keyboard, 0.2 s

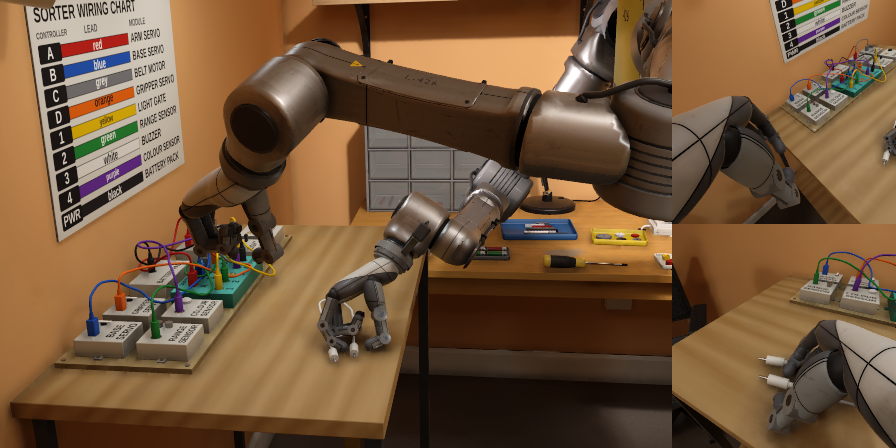R 9 540 1153, 0 84 -54, -100 0 -1, 13, tips 16 30 122, 18 71 123, 7 47 81, -11 43 71. L -113 302 897, 17 94 30, 87 0 -50, 10, tips 17 -32 122, 18 -70 124, 7 -46 80, -11 -43 72. Base. Camera 545, -1 28 96, 100 4 0

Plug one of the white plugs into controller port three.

R> a2 f1 s3 L> x1
